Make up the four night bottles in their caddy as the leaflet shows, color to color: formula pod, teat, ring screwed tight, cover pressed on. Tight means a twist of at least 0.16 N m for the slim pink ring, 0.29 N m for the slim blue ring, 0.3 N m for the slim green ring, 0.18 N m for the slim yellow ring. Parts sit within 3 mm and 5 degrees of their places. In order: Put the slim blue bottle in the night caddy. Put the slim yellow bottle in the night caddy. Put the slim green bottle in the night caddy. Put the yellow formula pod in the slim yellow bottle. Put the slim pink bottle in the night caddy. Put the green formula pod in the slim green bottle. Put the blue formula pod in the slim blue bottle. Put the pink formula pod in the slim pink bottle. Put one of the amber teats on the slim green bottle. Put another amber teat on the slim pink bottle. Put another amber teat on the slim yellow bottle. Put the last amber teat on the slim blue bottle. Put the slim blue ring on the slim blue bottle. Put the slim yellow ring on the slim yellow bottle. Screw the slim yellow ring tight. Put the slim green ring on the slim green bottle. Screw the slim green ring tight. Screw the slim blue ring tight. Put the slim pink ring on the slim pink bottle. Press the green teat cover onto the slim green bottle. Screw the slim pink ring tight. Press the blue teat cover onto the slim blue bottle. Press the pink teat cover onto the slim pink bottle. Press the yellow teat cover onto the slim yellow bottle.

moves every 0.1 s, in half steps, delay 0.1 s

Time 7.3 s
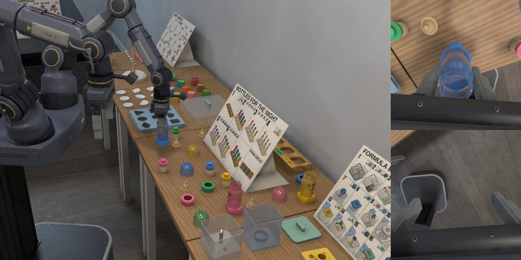C528 R440639514500600501494501400110e366563534 L470709646500600500491500400048e430588669

hold
hold
hold
L508484519
L520468538
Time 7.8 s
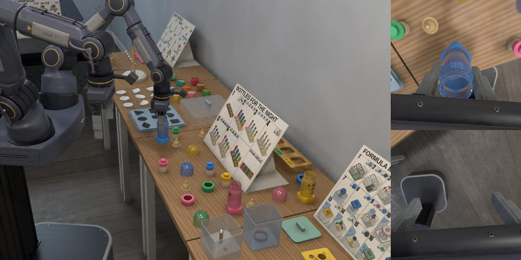C528 R440639514500600501494501400110e366563534 L470707646500600500491500400048e429586670

L531454559
L536446572
L541440582
L541438582
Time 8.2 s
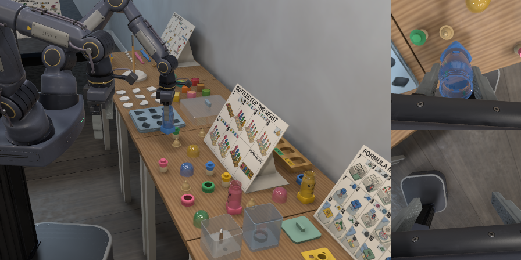C528 R440639514500600501494501400110e366563534 L476699657500600500491500400048e425584678

L539438580
L539438578
L541440576
L540446568
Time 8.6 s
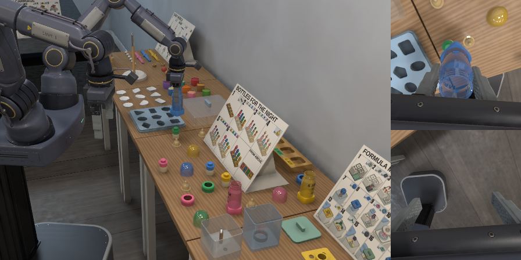C528 R440639514500600501494501400110e366563534 L486685674500600500491500400048e422583687

L530460553
L520474538
L508488517
L501494506
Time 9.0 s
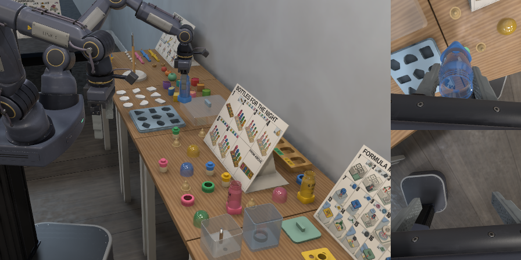C528 R440639514500600501494501400110e366563534 L492677686500600500491500400048e422584690

hold
hold
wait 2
B502499501
B508497504
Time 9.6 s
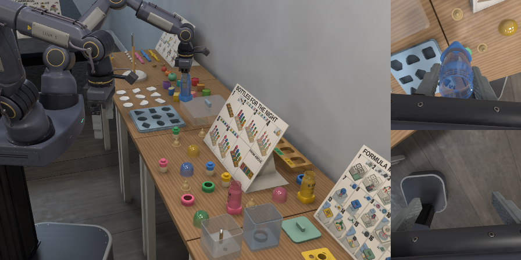C528 R440639514500600501495501400110e366563534 L493676687500600500491500400048e422584690

L500500500 B516493509
B525489515
B532486520
B540483524
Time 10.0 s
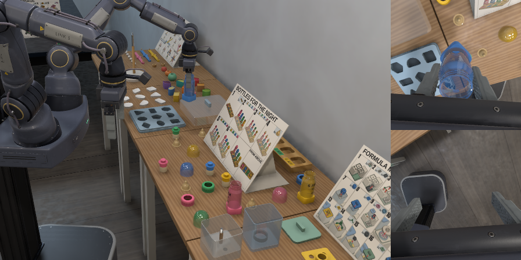C528 R451639513500600501498501400110e374563531 L498676688500600500494500400048e426584689

B547480527
B553478531
B557476534
B561475536
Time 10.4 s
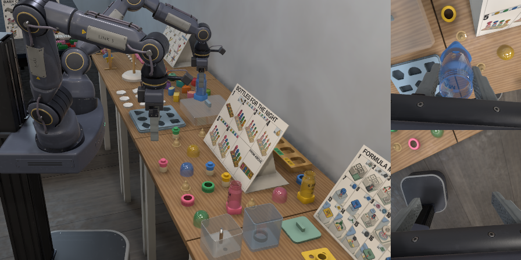C528 R480639513500600501506501400110e400563525 L512676691500600500503500400048e439584686

B563474537
B565473538
B567472539
B565474538
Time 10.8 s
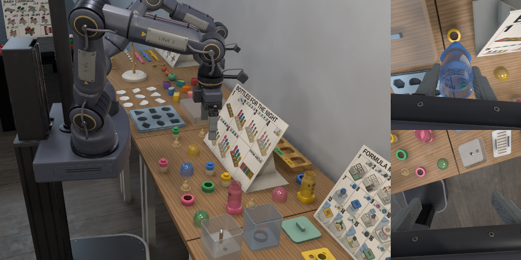C528 R517639516500600501517501402110e436563519 L529676696500600500514500401048e457584684

B564474538
B560475535
B556477532
B549480529
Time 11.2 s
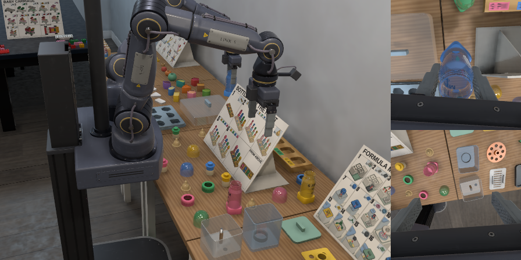C528 R553639523500600501528501404110e472563517 L546677704500600500524500403048e475584684

B543482526
B536484522
B529487517
B520491511
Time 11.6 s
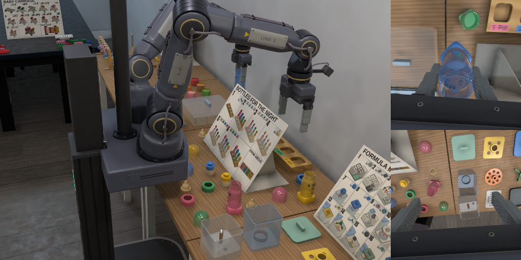C528 R576639530500600501535501406110e498563519 L556677710500600500531500405048e488584685

B511495506
hold
hold
hold
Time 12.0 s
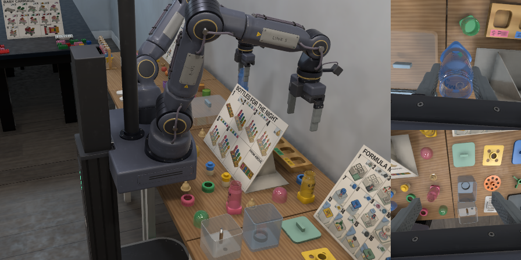C528 R581639531500600501536501407110e505563519 L558676711500600500533500406048e492584685

hold
hold
hold
hold
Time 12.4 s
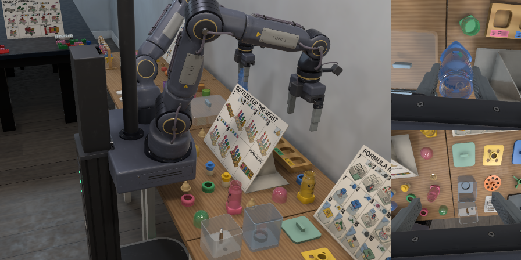C528 R581639532500600501536501407110e506563519 L559677711500600500533500406048e492584685

R505518511500500500496 L509506487500508500500
R515540525500498500487 L523518471500516500500
R524564538 L539530453500524500500
R529578543500498500484 L546534443500530500500
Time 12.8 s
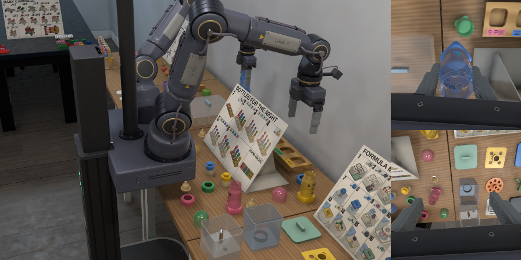C528 R583645535499600500537501407097e509564520 L562679707500600500526500403048e494585685

R532586549500498500500 L549538436500534500500
R532590555500496498490 L553542432500536498500
R532590557 L553542436500536498500
R532590557502496498500 L551542436500536498500
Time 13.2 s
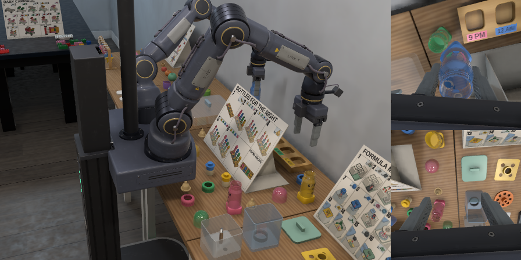C528 R591663546499600500539500408077e523568524 L573688694500600500501500400048e503591682

R534588557 L555542434500536500500
R536582554500496500488 L555540432500536500500
R540582554 L554542428500536500500
R540584550500498498500 L551544430500534498500
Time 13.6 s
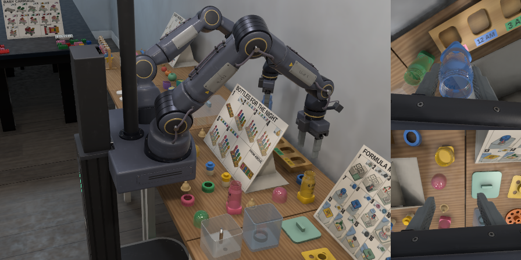C528 R599682558499600500541501409065e538577531 L585697679500600500474500403048e514601676

R535580546502498498500 L547546436500532498500
R529574543502498498500 L540546445500528498500
R517556530500498498500 L526540463500520500500
R508540515 L512530481500510500500
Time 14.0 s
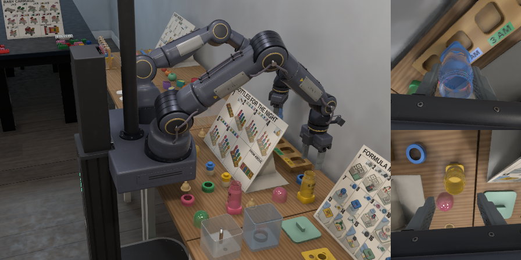C528 R606699567499600501542501409065e552589539 L595707667500600500454500411048e523612669

R501520506 L503516492500504498500
hold
L496498500
R498498500
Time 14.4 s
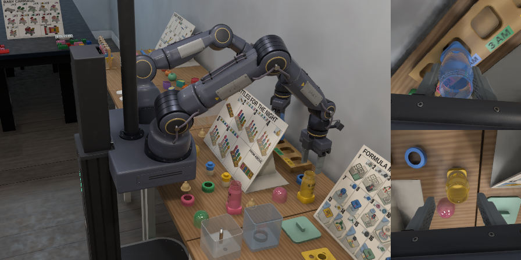C528 R607703568500600500543500410065e555592541 L596710665500600500451500413048e525616667

hold
hold
hold
R496496500
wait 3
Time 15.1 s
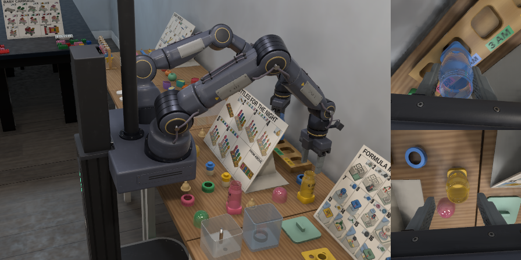C528 R607703568500600500543500410065e554592541 L596710665500600500451500413048e525616667

R499522494 L502508496
R499546492 L503518494
R499564494 L503524494
R500568498 L500526498
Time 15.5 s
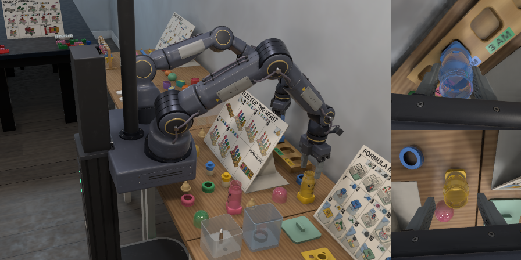C528 R607709567500600500543500410065e556595541 L596713664500600500451500413048e526618667

R498560498 L498524500
R498542500 L498522500500500500500
R498520500 L498512500
hold
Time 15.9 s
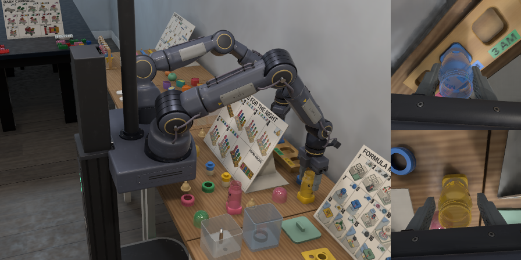C528 R607721567500600500543500410065e561603543 L597718664500600500451500413048e527621666

hold
R498498500502500500475 L498500500500500500514
hold
R498498500500500500500
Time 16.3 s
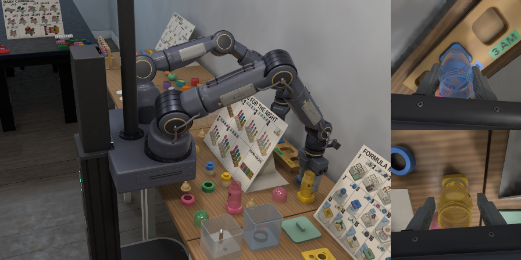C528 R607721567500600501543501410065e561603543 L597718664500600500451500413048e528622666

hold
hold
hold
R498496500
R498488500 L496490500
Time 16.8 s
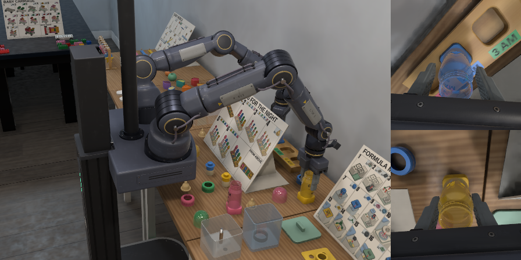C528 R607721567500600501543501410048e561603543 L597718664500600500451500413062e528622666

R498478502 L498480500
R498456504 L498464498
R496438504 L498450498
R496436504 L491434507
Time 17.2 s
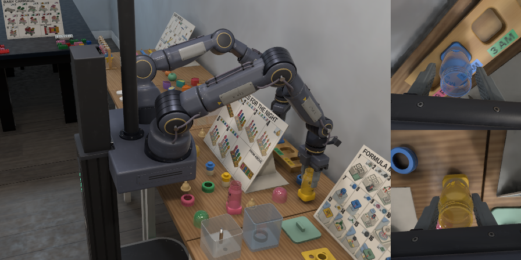C528 R607717567500600501543501410048e560600543 L597715664500600500451500413062e527619666

R496450500 L484426522500498500500
R496474500 L473442547500496500500
L462466571500496500500
R498498502 L451486586500494500500
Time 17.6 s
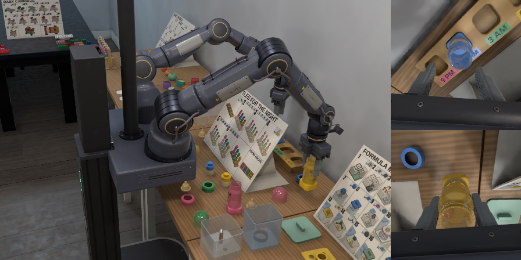C528 R607707568500600501543501410048e556594541 L594701669500600500452500412062e522610669

L444494595500494500500
L442498597500494500500
L448498590500494500500
L449502588500494500500
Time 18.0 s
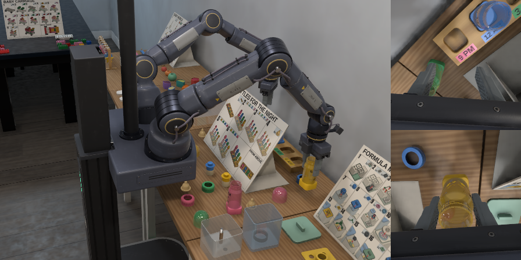C528 R607707568500600501543501410048e556594542 L583700688501600500456500410062e514604680

L453506582500494502500
L466514560
L483520532500498500500
L495514511
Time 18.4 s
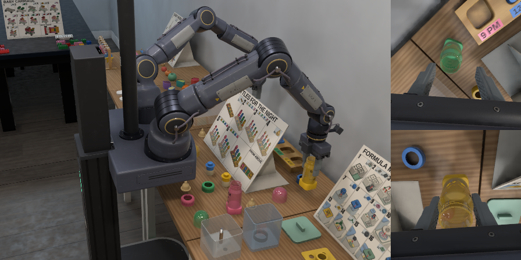C528 R607707568500600501543501410048e556594541 L575701705500600500460500409062e508604688

L498504504
R498498498
L498498498
R500498502 L498502498
R510498517 L500520498
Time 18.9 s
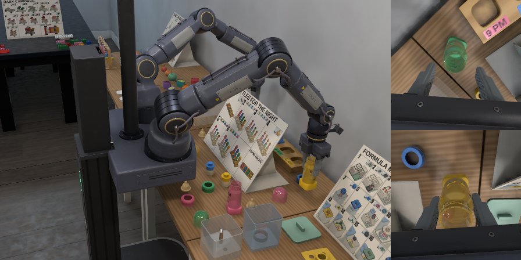C528 R607707568500600501543501410048e556594541 L574703707500600500460500408062e508605689

R522498536 L500544498
R539500560500502500500 L498564498e515544510
R549498579 L496570500500500500492
R543494594500502498500 L496558500
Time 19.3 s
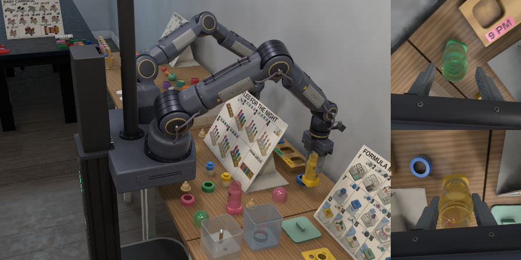C528 R612707575500600501542501409048e558598546 L574712706500600500460500408062e510611690

R533494599500502498500 L498540500500500500479
R520494604 L498520500
R505498604500504500500
R487500604
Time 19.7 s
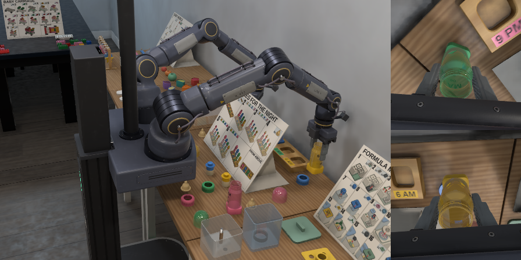C528 R620706596500600500541500409048e562608561 L574720706500600500460500408047e512616691

R471500600 L498508500500500500492
R462502589502502498500
R462506577
R471516551500502500500
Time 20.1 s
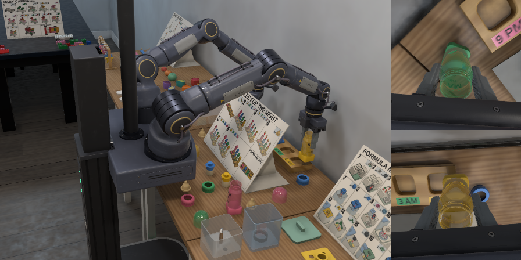C528 R615706617500600500539500408048e560612574 L574720706499600500460500408047e512616691

R485520528 L498506498
R493516509 L498500500
R498504502502500500500 L498488500
R498498498 L500464498
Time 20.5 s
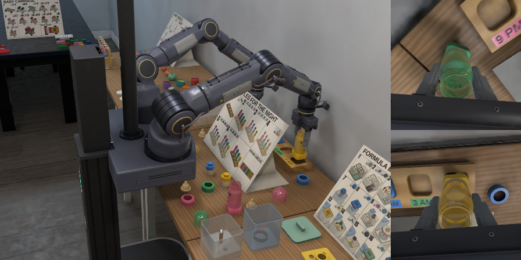C528 R611710625500600500538500407048e559615579 L574720706499600500460500408047e512616691

L499440494
L498436496
L496450498
L496472498
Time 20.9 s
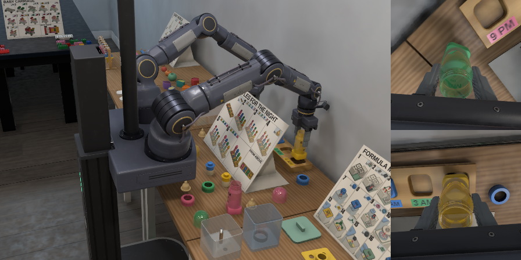C528 R611710625500600501538501408048e559615579 L574711706500600500460500408047e510610690

L498490498
hold
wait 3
R498498496
L500498496
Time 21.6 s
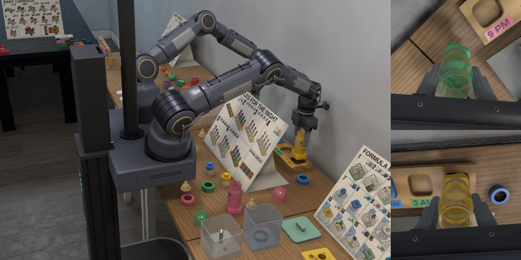C528 R611710625500600501538501408048e559615579 L574707706500600500460500408047e509608690

hold
hold
hold
R498510496
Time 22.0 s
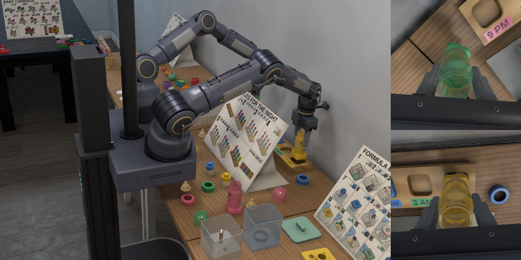C528 R611710625500600501538501408048e559615579 L574707706500600500460500408047e509608690

R497522494
R497530492e512526497 L498498498
R495530494
R496526498
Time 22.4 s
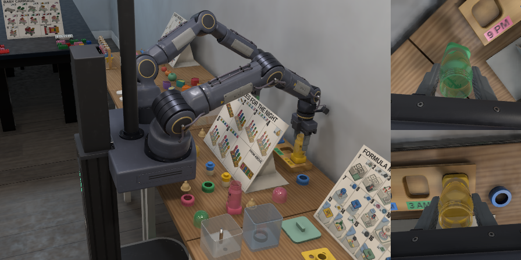C528 R611715624500600501538501407048e560617578 L574708706500600500460500408047e509608690

R496522498500500500514
R498514498
hold
hold
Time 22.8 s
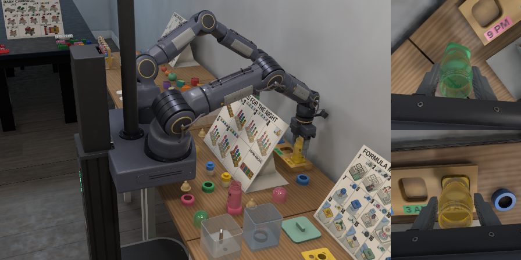C528 R611719624500600501538501407062e560620579 L574707706500600500460500408047e509608690

R498496498
R498490498
R498480498
R496464498
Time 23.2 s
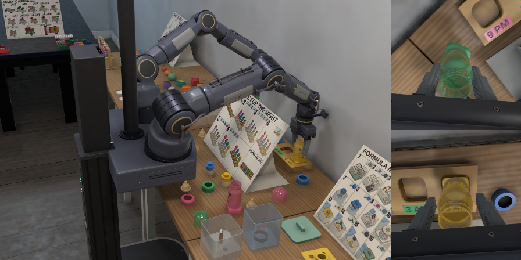C528 R611718624500600501538501407062e560620578 L574708706500600500460500408047e509608690

R494446499 L498494498
R496428500 L499476494
R496412500 L503452488500496498500
R496404496 L511430473500488500500
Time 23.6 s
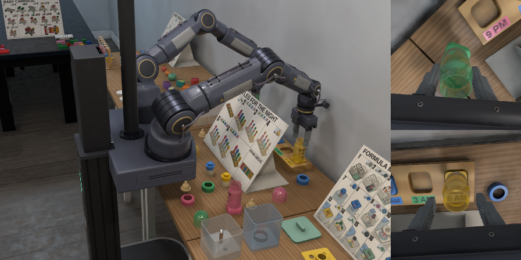C528 R610706624500600501538501407062e559613577 L574704706500600500460500408047e509607689

R493400493 L519420456500478500500
R487404489500498500500 L527432437502470500500
R479406488500498500495 L532452426500464500500
R466404486500496500500 L539468419500462500500
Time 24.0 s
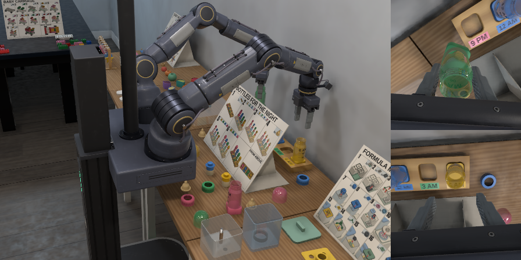C528 R608685623500600501539501408062e554601573 L579690695500600500477500403047e508599683

R453410479498494502491 L543476419500462500500
R432426467498492502500 L541482415500462500500
R415454455500490500496 L535484418500464500500
R400476449500488500500 L533484418500462500500
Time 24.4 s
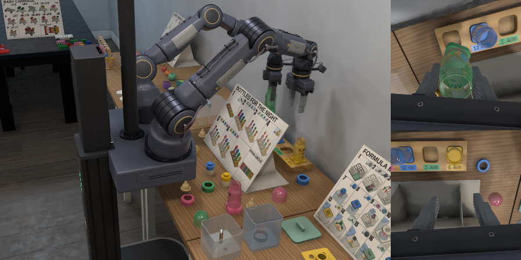C528 R597668618500600501543501410049e546586566 L588686678500600500505500400047e514598673

R396490449500488500496 L535482420500462498500
R392494450500488500500 L537484419500462498500
R391494446500486502496 L539488419500462500500
R394494447498486502500 L540504421500462500500
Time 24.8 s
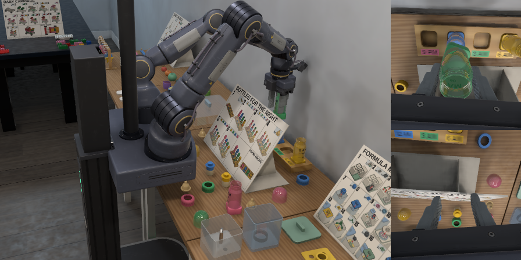C528 R575666607501600501551501414041e534572553 L596682661500600500533500405047e520600662

R398496451498486500500 L538526427500464500500
R400496453500488500500 L528554443500472498500
R400502451500488502500 L517576456500480498500
R404520454500488502500 L509586471500488498500
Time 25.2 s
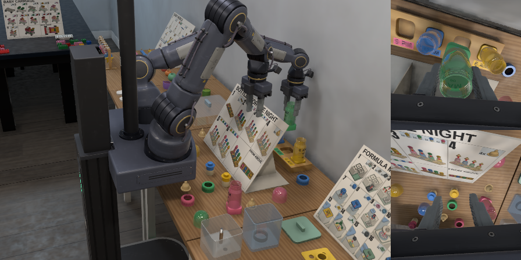C528 R554665596501600501559501419041e521564542 L603690647500600500554500416047e527609651

R413544461498490502500 L506586483500494500500
R434570471498492500500 L504568496
R455586479500494500500 L500548500
R470594483 L498524502500500498500
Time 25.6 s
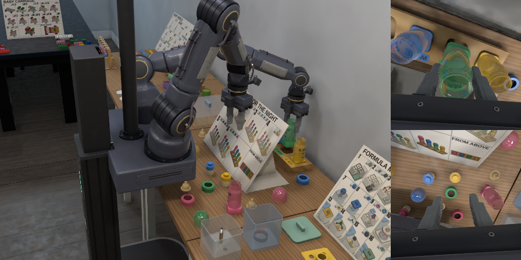C528 R538677589500600501565500424041e516563537 L605707644499600500557501418047e531620648

R477594489500498500496
R481596492
R487592495500498500500
R490592497500498500506
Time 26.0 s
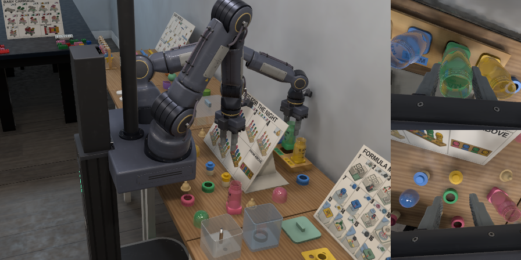C528 R534698587500600501566501425041e526567551 L605709644500600500557500418047e532621648

R492582497
R494566497
R498546498
R500526500
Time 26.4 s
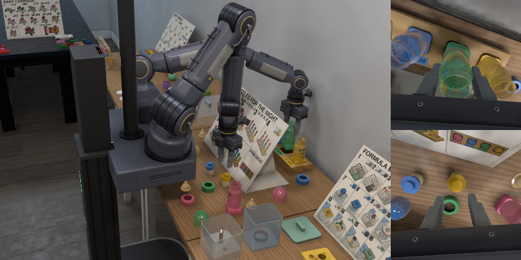C528 R533714586499600500566501425037e532577574 L605709644500600500557500418047e532621648

hold
hold
hold
R504512500 L494510499
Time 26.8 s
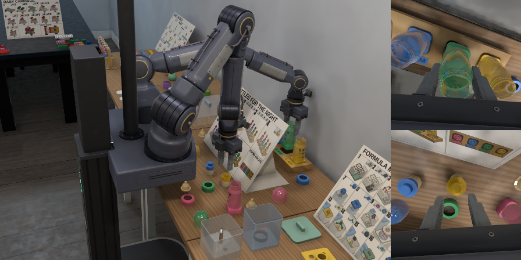C528 R533716586500600501566501425037e532580580 L605709644500600500557500418047e531621648

R508528503 L492522499
R510536503 L494528501
R506532503 L498526500
R502528502 L498524498
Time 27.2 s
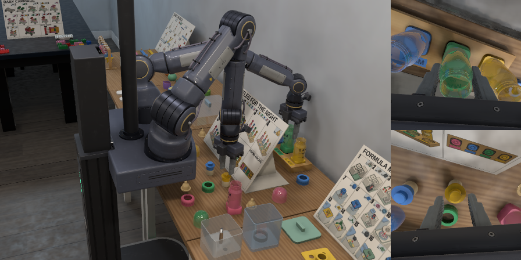C528 R535722587500600500566501425037e534584585 L604713644500600500557500418047e532623648

R500524502 L498522498
R498514500
L498502498
hold
